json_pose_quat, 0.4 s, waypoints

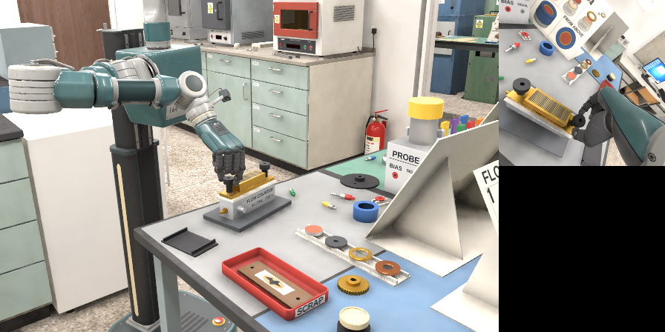R 439 -198 113, 0 0 -100, 99 -11 0, 17, tips 14 24 124, 15 66 126, 7 44 69, -10 41 62, -22 41 56. Base. Camera 1084 -1032 524, -54 77 -34, 82 57 -2
{"arm": {"position": [0.439, -0.198, 0.113], "rotation": [0.001, -0.744, -0.668, -0.001], "gripper": 0.017, "thumb": [0.014, 0.024, 0.124], "index": [0.015, 0.066, 0.126], "middle": [0.007, 0.044, 0.069], "ring": [-0.010, 0.041, 0.062], "little": [-0.022, 0.041, 0.056]}, "base": [0.000, 0.000, 0.000]}

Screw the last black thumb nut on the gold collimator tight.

{"arm": {"position": [0.439, -0.198, 0.112], "gripper": 0.007, "thumb": [-0.002, 0.031, 0.124], "index": [0.032, 0.059, 0.125], "middle": [0.007, 0.044, 0.068], "ring": [-0.010, 0.041, 0.063], "little": [-0.021, 0.041, 0.055]}}
